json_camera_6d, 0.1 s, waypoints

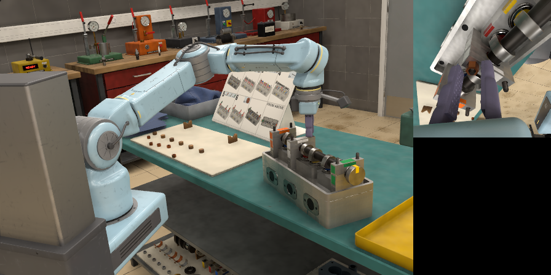R 271 -16 1131, 10 94 32, -33 33 -88, 23. Base. Camera 535, -9 -94 -32
{"arm": {"position": [0.271, -0.016, 1.131], "rotation": [0.939, 0.019, -0.345, -0.332, 0.329, -0.884], "gripper": 0.023}, "base": [0.000, 0.000, 0.000]}

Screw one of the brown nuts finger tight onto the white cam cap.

{"arm": {"position": [0.279, -0.017, 1.131], "rotation": [0.929, -0.200, 0.311, 0.357, 0.266, -0.895], "gripper": 0.023}, "base": [0.000, 0.000, 0.000]}
